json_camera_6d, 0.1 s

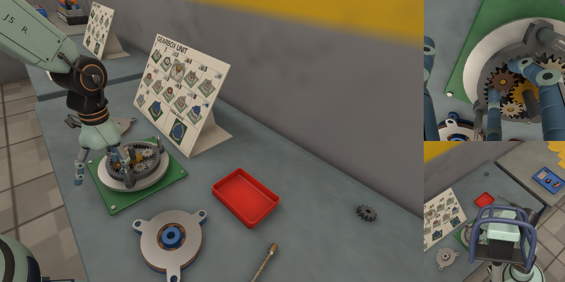R -263 67 571, -3 78 62, 78 -37 50, 79, tips 0 -85 146, 25 14 150, -25 14 150. Base. Camera 465, 3 -78 -62
{"arm": {"position": [-0.263, 0.067, 0.571], "rotation": [-0.624, -0.501, 0.599, 0.781, -0.370, 0.503], "gripper": 0.079, "thumb": [0.000, -0.085, 0.146], "index": [0.025, 0.014, 0.150], "middle": [-0.025, 0.014, 0.150]}, "base": [0.000, 0.000, 0.000]}

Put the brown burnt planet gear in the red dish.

{"arm": {"position": [-0.263, 0.067, 0.572], "rotation": [-0.624, -0.501, 0.599, 0.780, -0.370, 0.504], "gripper": 0.062, "thumb": [0.000, -0.084, 0.146], "index": [0.014, 0.009, 0.151], "middle": [-0.015, 0.009, 0.151]}, "base": [0.000, 0.000, 0.000]}
